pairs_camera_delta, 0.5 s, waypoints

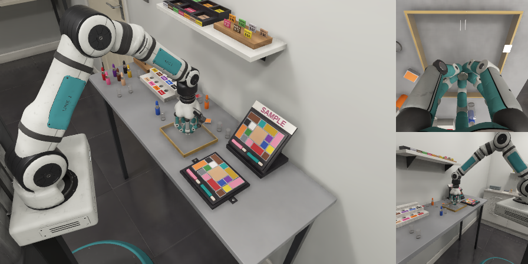R -39 -11 1188, 0 74 67, -94 -22 24, 10, tips 0 -13 146, 14 -4 145, 8 12 145, -7 10 146, -11 -3 146. Base. Camera 826, 0 -74 -67

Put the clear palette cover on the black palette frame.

position x=+6 y=-8 z=-32 rotation rx=+0.4 ry=-0.1 rz=-0.2 grip=-10 thumb thumb_x=+0 thumb_y=+13 thumb_z=-7 index index_x=-19 index_y=+6 index_z=-12 middle middle_x=-11 middle_y=-15 middle_z=-11 ring ring_x=+11 ring_y=-16 ring_z=-13 little little_x=+19 little_y=+6 little_z=-13 | base forward=+0 left=+0 turn_left=+0.0
